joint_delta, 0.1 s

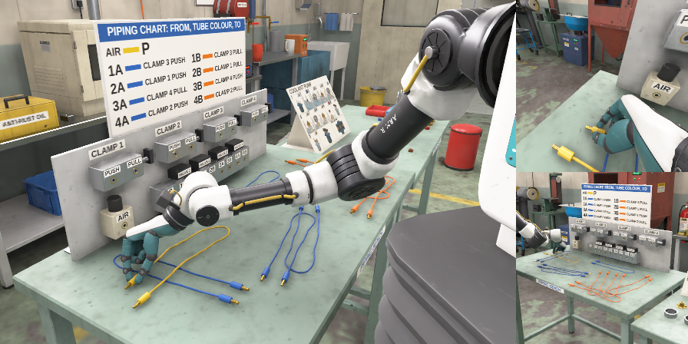R joints -2 40 86 38 -38 47, 478 -471 14, 31 39 -87, 79 -62 0, 0, tips 17 35 124, 17 56 125, 6 44 72, -10 40 63, -21 39 57. Torso joints 389. Base. Camera 430 251 528, -27 -88 -38, -96 29 1

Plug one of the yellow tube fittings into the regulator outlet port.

R497504504499499505499t500515495i502487495m500500497r500500498l501500498 B500500500
